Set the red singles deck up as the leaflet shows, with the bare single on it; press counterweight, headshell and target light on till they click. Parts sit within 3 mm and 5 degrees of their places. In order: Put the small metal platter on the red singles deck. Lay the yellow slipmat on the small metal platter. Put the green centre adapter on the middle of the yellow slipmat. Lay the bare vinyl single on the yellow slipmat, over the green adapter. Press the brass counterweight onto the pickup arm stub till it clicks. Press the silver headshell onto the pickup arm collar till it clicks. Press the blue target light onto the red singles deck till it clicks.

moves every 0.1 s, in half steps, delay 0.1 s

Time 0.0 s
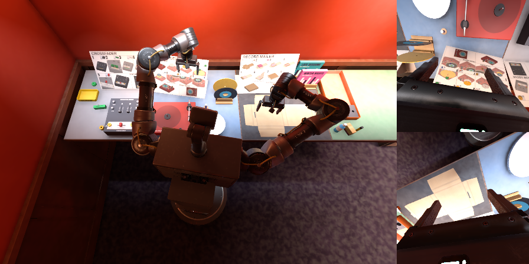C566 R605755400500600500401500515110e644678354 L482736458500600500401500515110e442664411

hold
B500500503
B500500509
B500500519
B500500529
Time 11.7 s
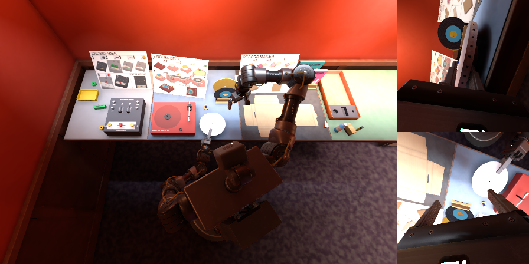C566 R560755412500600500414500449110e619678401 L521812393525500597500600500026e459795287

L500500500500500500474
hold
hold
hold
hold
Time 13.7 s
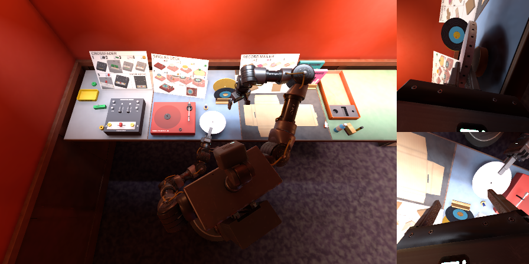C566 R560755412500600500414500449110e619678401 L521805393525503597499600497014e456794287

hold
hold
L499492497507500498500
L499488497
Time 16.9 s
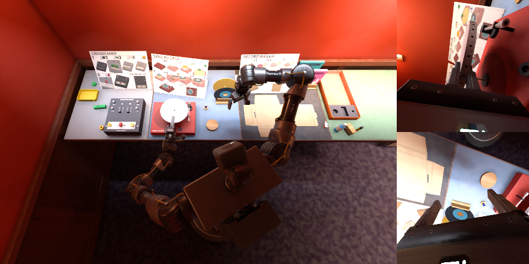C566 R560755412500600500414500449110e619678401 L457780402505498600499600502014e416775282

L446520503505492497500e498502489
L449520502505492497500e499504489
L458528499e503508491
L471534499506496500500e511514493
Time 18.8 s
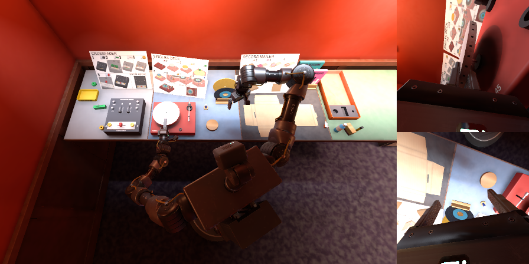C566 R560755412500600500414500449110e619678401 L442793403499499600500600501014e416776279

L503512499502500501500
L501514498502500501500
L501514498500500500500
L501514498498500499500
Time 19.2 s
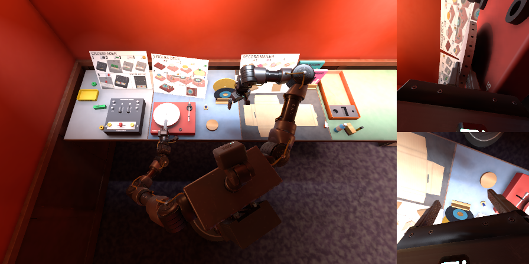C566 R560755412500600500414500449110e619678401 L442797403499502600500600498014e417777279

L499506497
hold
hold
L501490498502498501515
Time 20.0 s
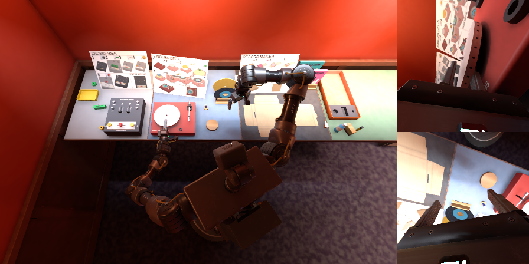C566 R560755412500600500414500449110e619678401 L442798403499507600500600493030e416776279

L502496469496500501500
L501498458494500500500
L503498454494500500500
L502500456492500499500
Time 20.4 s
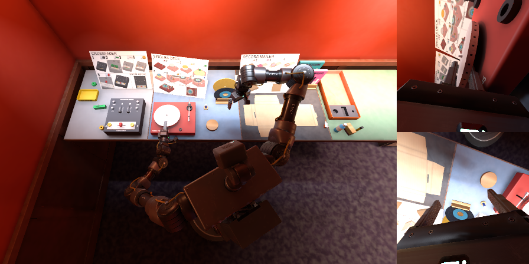C566 R560755413500600500414500449110e619678401 L442798399498510600500600490025e414776276

L501498496500500500503
hold
L501500498500500500497
hold
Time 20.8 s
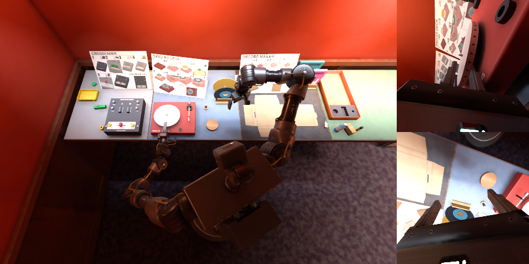C566 R560755412500600500414500449110e619678401 L441798398498510600500600490028e413776275

hold
L501502498
L500502494
L500504487
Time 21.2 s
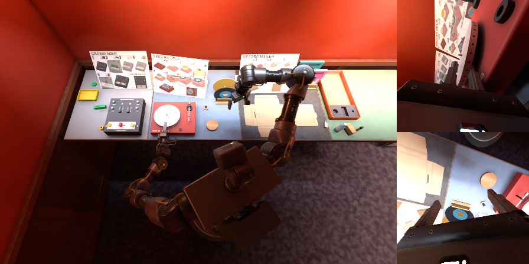C566 R560755412500600500414500449110e619678401 L441798398498510600500600490025e414776275

L503502480
L502500475500500500503
L503500473
L501498473
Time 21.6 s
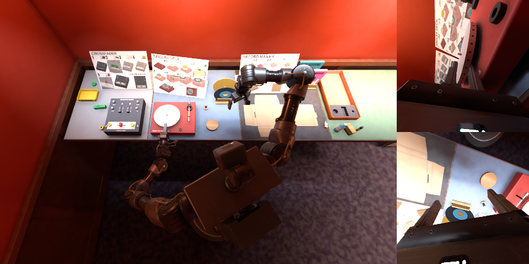C566 R560755412500600500414500449110e619678401 L442798395498510600500600490025e413776273

L502500469
L501490465
L500482464
L499482477
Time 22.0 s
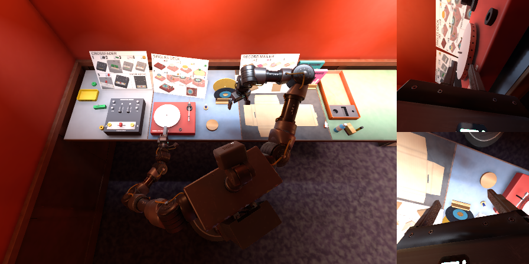C566 R560755412500600500414500449110e619678401 L442798389498510600500600490028e412776268

hold
hold
hold
hold
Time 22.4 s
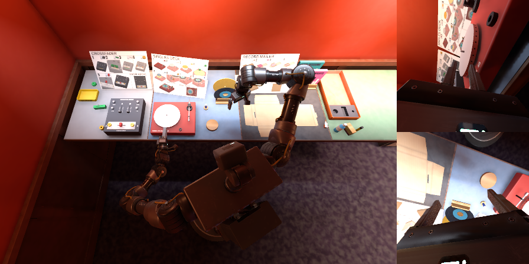C566 R560755412500600500414500449110e619678401 L442795386498510600500600490028e410775265

L500500500
L499502502
L499504502
hold
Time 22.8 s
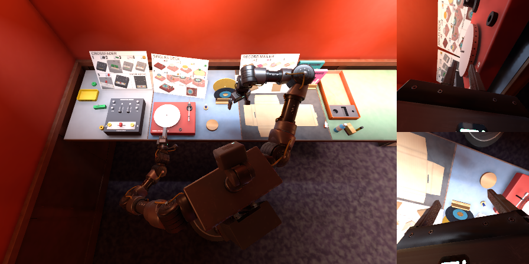C566 R560755412500600500414500449110e619678401 L442796387498510600500600490028e410776265

hold
hold
L506482500501508509500
L513466500503516516500e471468505
L512460502502520518500
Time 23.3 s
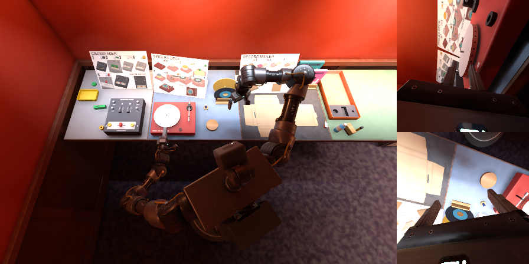C566 R560755412500600500414500449110e619678401 L442795387500509600498600491028e410775265

L512468502502520518500
L512472502502518518500
L510474501502518518500
L508476503502518518500
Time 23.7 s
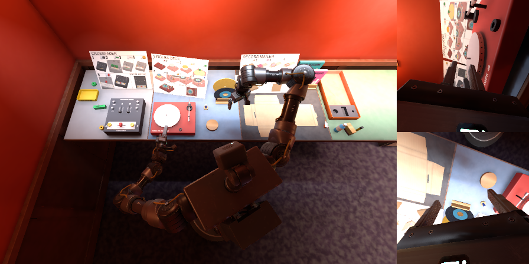C566 R560755412500600500414500449110e619678401 L444789387510508599486599493028e404768267

L508476503504518518500
L506480502504518518500
L506482502502518518500
L506486502502518518500
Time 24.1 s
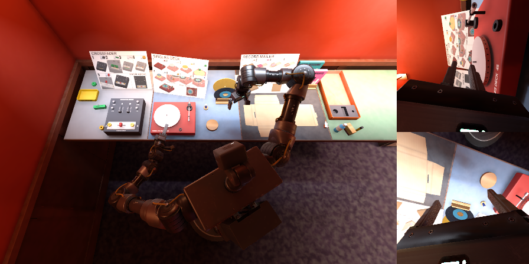C566 R560755412500600500414500449110e619678401 L446784388521507597473596498028e400763267

L508488503502520518500
L508488503502520518500
L507486504502518518500
L507488504504518518500
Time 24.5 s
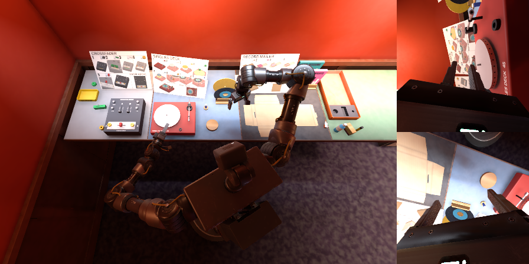C566 R560755412500600500414500449110e619678401 L448781388534509594461592505028e397757269

L508488503504518518500
L508488503502518520500
L508488503502518520500
L508486503504518520500
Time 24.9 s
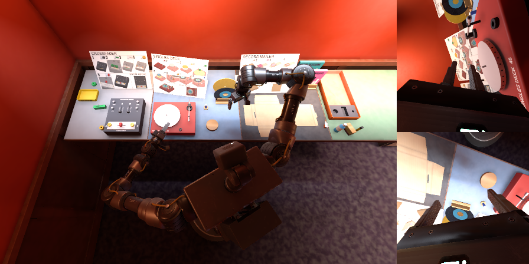C566 R560755412500600500414500449110e619678401 L449779389544512589450586513028e395752271

L508488503504520520500e489464520
L507488504504520520500
L507488504504520520500
L509490503504520520500
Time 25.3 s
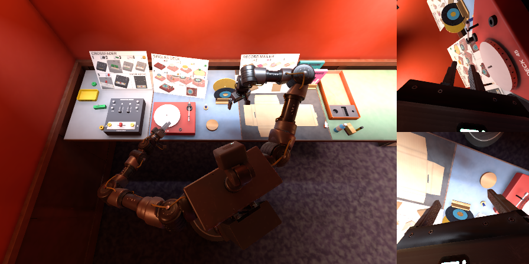C566 R560755412500600500414500449110e619678401 L450776390553516583441578523028e393746275

L511486504504520520500
L511486506503520522500
L509486505503518522500
L505490504501512515500
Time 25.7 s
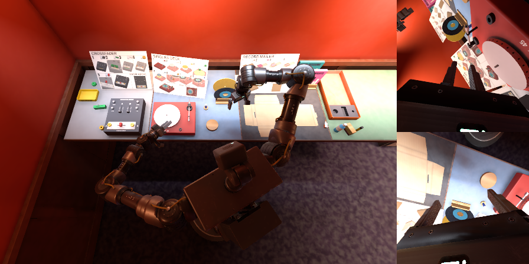C566 R560755412500600500414500449110e619678401 L452774390561522576435568533028e392740279

L502496501500506506500
hold
hold
L500500500
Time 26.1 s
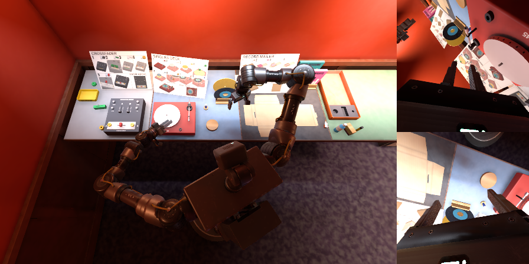C566 R560755412500600500414500449110e619678401 L453773391564525573432563538028e392737281

B504500497
B513500487
B527499473
R499504508 L499504508 B541499460
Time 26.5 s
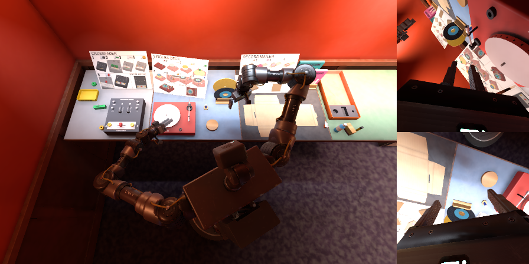C566 R562754413500600500413500451110e619678402 L455772395566525571433563539028e391737285

B551498452
R501506511 L501506511 B558497446
B561497441
L504498499 B560497443
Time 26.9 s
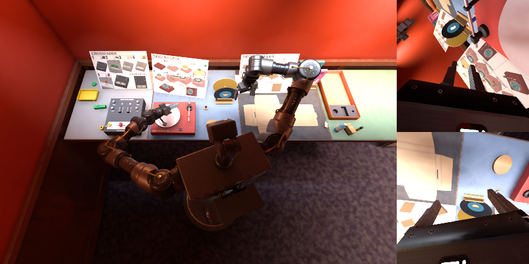C566 R573755430500600500407500464110e628678408 L464773428576525560440563549028e385737324

R503500497 B553497449
B546498456
B534499469
R497496495 L498498493 B519499483
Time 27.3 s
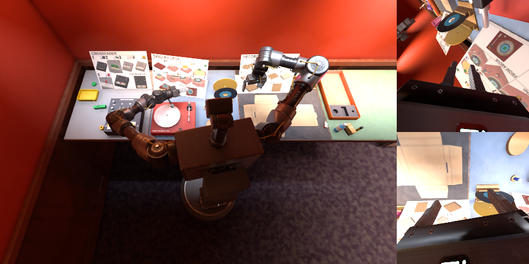C566 R586755442500600500403500477110e639678414 L478773455583525550447564556028e386737369

R496494492
R497494490 L496494488
hold
hold
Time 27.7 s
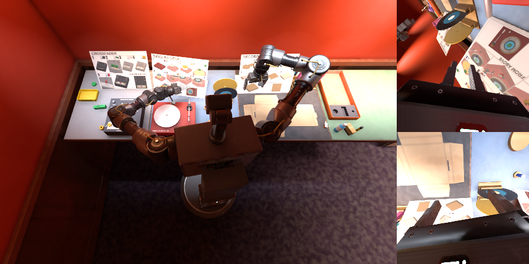C566 R588755444500600500402500480110e640678415 L480773460584525547449563558028e386737377

hold
hold
hold
hold
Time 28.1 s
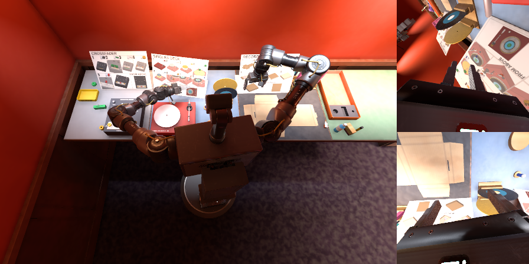C566 R588755445500600500402500480110e640678415 L481773461584525547449563558028e386737377

hold
hold
hold
L526496511504508506500
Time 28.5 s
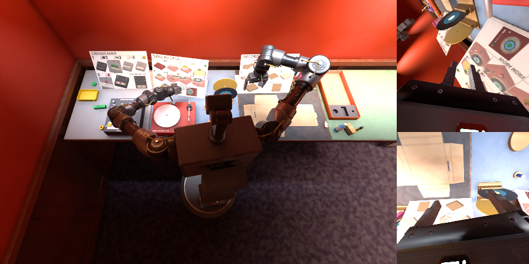C566 R588755445500600500402500480110e640678415 L480773460584525547449563558028e386737377

L548490520508516513500
L559484524509520516500
L551486524509518518500
L544488519509518518500
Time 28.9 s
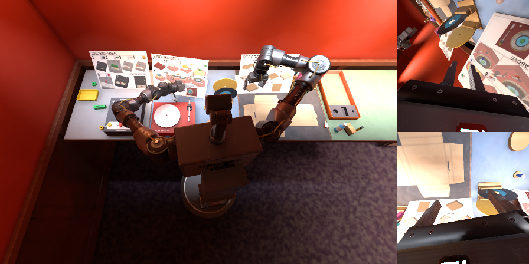C566 R588755445500600500402500480110e640678415 L489771464587530540450556566028e391734384

L539488515509518516503
L536488512509518516500
L533490513509518516500
L532490513509518518494
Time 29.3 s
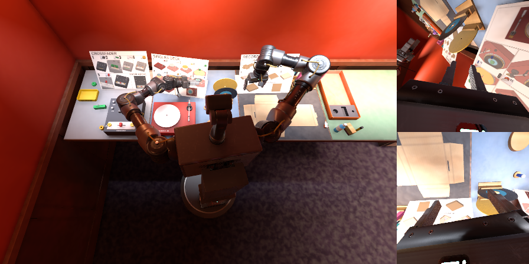C566 R588755445500600500402500480110e640678415 L496769466587536532453547574031e399728393

L532492513509518518500e540456537
L532492513509518518500
L532492513509518518500
L532494511509518518500
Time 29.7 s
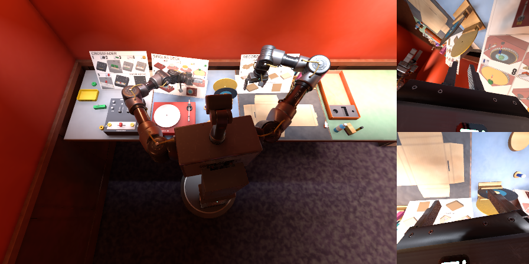C566 R588755445500600500402500480110e640678415 L503767469586546523459536584025e407720400

L532494511511518518500
L532498513511518518500
L531498515509518518500
L533500513509518518500
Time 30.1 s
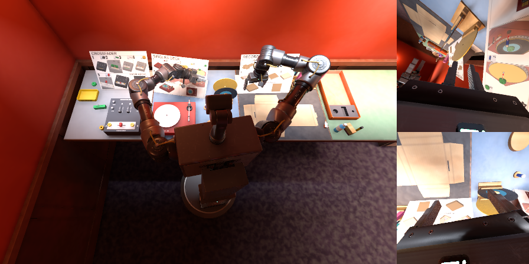C566 R588755445500600500402500480110e640678415 L510767472582555516466525591025e417713406

L533500513509518518500
L532502511511520518500
L530502510511520518500
L531506508509520518500
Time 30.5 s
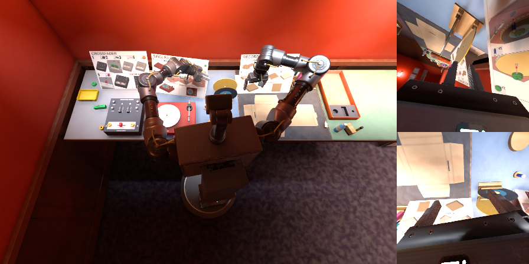C566 R588755445500600500402500480110e640678415 L516767474577563509476515596025e430707411

L532508511509518516500
L532510511509518516500
L530512510509518518500
L534514512511520518500
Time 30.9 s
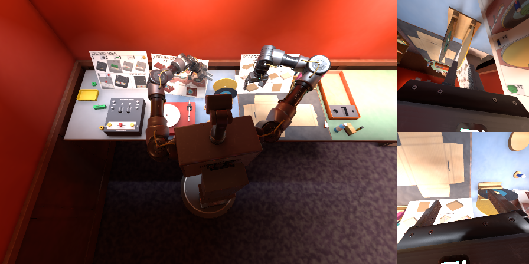C566 R588755445500600500402500480110e640678415 L522768476570571504488507599025e444703414

L537516510511520518500
L527510507508514513500
hold
hold
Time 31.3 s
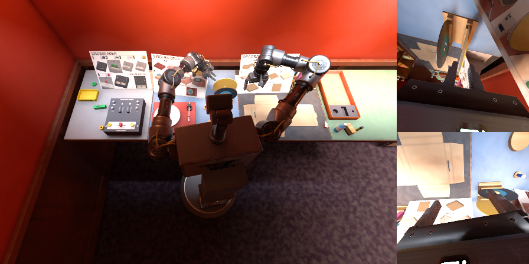C566 R588755445500600500402500480110e640678415 L529771478563578500499500600025e460703414

hold
hold
hold
L517514499
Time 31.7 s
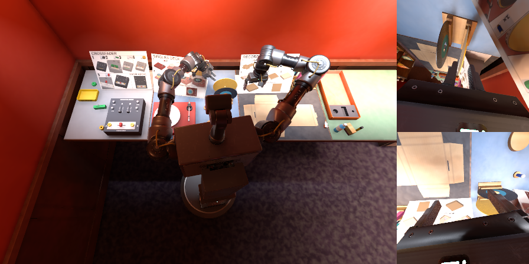C566 R588755445500600500402500480110e640678415 L528771478563578501499500600025e461703414

L527528501
L534540499
L532540500501498498500
L527534501
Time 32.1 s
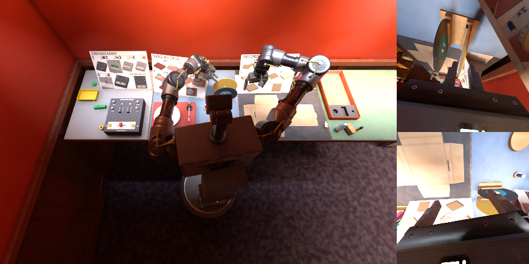C566 R588755445500600500402500480110e640678415 L533776478563578500499500600025e465707414

L518526502
L510514501
hold
hold
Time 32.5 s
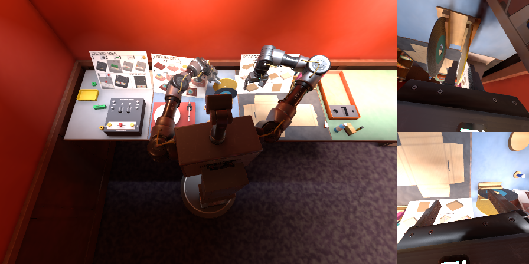C566 R588755445500600500402500480110e640678415 L537781478563578501498500600025e470712414

L500498500500500500475
hold
hold
hold
hold
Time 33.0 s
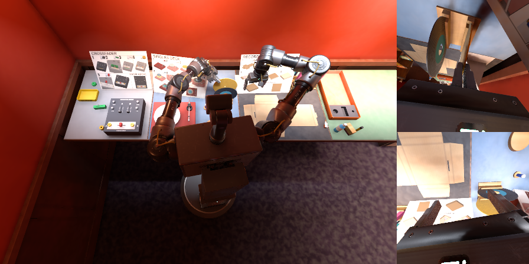C566 R588755445500600500402500480110e640678415 L537781478563578501498500600003e470712413

hold
L501496498
L501484498
L500468500
L500456500
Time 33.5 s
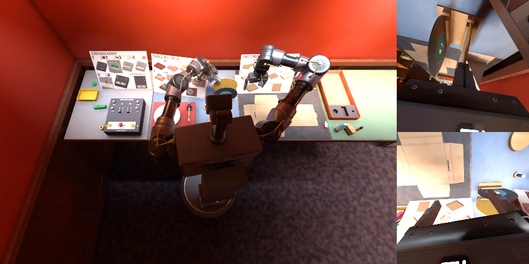C566 R588755445500600500402500480110e640678415 L537780478563578501498500600002e470711414

L500454500
L498454499
L498460499
L498474499
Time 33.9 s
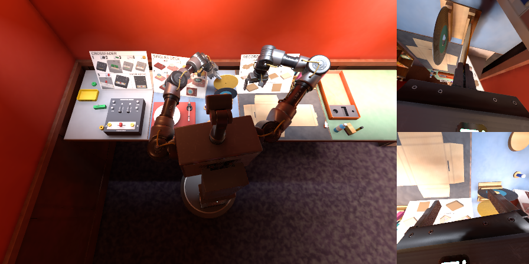C566 R588755445500600500402500480110e640678415 L537770478563578501498500600002e469705414

L500488500
hold
hold
hold
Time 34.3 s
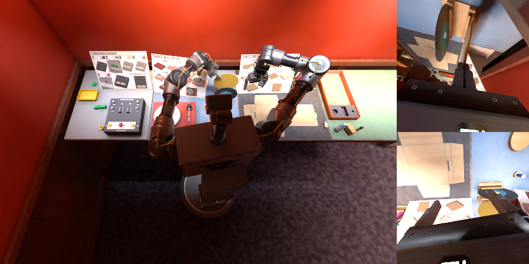C566 R588755445500600500402500480110e640678415 L537768478563578501498500600002e468703414

L477484501493496489500
L454468499484492478500
L434456503479490470500
L430454502477490467500
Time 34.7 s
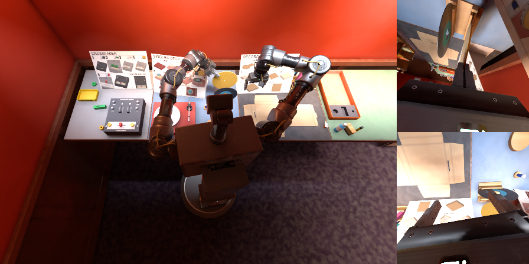C566 R589755445500600500402500480110e640678415 L532764478570572499495507600002e463703414

L434456501477488467500
L444462498478488471500e422514495
L449466495479490474500
L446468492479490474500
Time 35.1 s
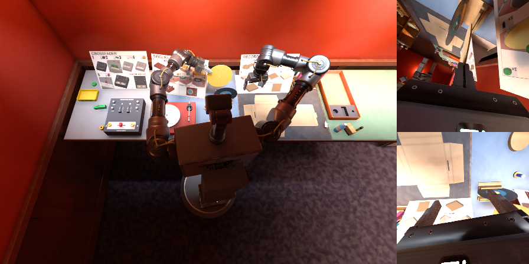C566 R588755445500600500402500480110e640678415 L519756479583556495490523597002e447705414

L444468490479488474500
L443470487479488476500
L444474485477488475500
L447476482477488475500
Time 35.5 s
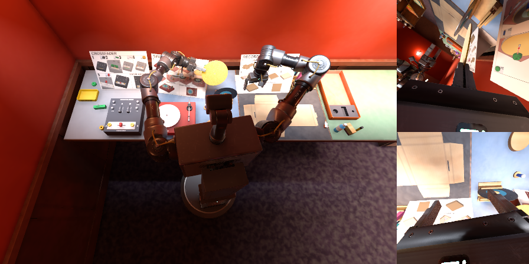C566 R588755445500600500402500480110e640678415 L508750477592540495487539591002e432709411

L448480480478486478500
L448480478477486480500
L447484476477486480500
L446486471478486478500
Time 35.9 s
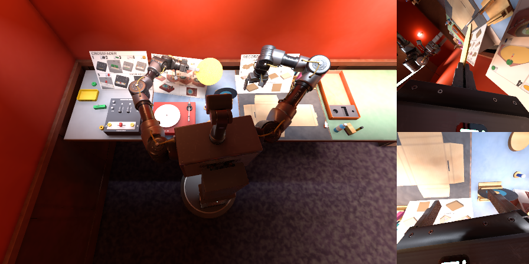C566 R588755445500600500402500480110e640678415 L498746473597526499486555582002e417716406

L448490472477484480500
L452492473477484482500
L451496471477484482500
L448500466477482482500
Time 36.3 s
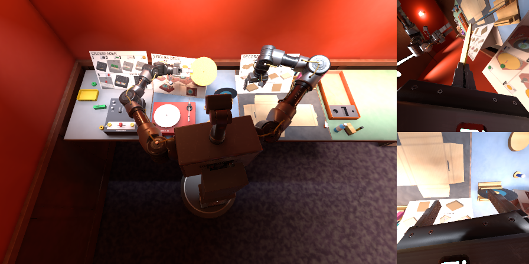C566 R588755445500600500402500480110e640678415 L488744468599513507486569570002e404726397

L451502464479482482500
L455502464478482484500e448546434
L455508459478482484500
L452514454478480484500
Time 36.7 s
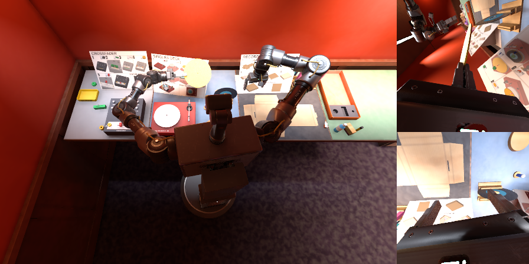C566 R588755445500600500402500480110e640678415 L479744462598505517486580558002e393737384

L453518452480480485500
L457518454481482487500
L461520453481480487500
L464524452481478487500
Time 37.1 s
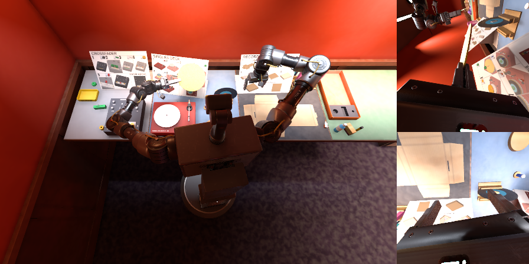C566 R588755445500600500402500480110e640678415 L468748452595499532487590542002e383746368

L462526451480478489500
L460528450482478490500
L460528450484480490500e471504416
L464530452486480491500e474500420
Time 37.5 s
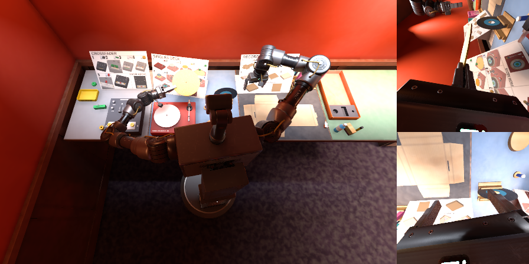C566 R588755445500600500402500480110e640678415 L461753443589498546488595528002e377751351

L464532450486478491500e477496418
L467536447486476491500
L470536445488476492500
L471538448490478492500
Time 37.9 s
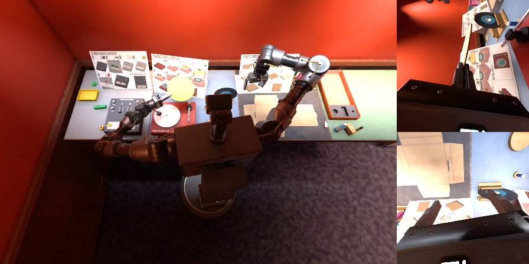C566 R588755445500600500402500480110e640678415 L453760433580499560490598517002e372750335

L469540447490478492500
L467544447489476494500
L467544447489476494500
L469544447491476495500
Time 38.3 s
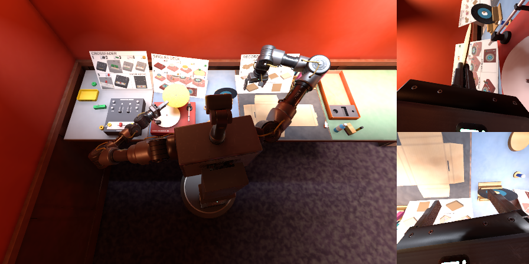C566 R588755445500600500402500480110e640678415 L447768422570500572492599508002e369748321

L469546447494476494500
L471548448494476494500
L472550446494476494500
L472552444495474496500
